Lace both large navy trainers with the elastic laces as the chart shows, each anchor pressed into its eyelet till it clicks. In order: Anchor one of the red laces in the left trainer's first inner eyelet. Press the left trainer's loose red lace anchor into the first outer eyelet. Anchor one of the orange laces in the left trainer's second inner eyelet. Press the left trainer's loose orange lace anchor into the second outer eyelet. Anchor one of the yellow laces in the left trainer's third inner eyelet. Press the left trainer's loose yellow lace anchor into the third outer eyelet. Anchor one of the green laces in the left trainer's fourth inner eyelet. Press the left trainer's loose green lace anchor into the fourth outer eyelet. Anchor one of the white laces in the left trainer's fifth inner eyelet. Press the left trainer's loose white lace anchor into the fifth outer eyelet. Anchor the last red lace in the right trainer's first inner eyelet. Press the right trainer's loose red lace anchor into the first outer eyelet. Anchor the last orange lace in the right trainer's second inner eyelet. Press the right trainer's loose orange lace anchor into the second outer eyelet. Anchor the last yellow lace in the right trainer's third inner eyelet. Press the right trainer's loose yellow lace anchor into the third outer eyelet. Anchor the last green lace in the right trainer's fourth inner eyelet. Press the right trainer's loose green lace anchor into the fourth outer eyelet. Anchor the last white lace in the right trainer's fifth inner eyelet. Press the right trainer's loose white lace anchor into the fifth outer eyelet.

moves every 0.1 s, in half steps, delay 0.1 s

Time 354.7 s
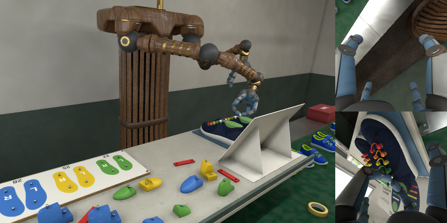C518 R612610592457570443578497437005t500488663i625500672m500512663r375500672e554523589 L639585703500600500421500438196t500610679i610500679m500390679r390500679e581557777

Rt500511492i501500499m501484488r499500499
Rt500514488i497500502m501479482r503500502
R495500499i495500503r505500502
R495502499i493500504r507500503
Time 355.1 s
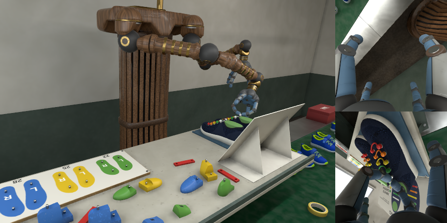C518 R612610592457570443578497437005t500488663i626500672m500512663r374500672e554523589 L639585703500600500421500438196t500610679i610500679m500390679r390500679e581557777

R495504499r506500503
R493506497r505500503
R492508495i497500501r504500502
R492508495
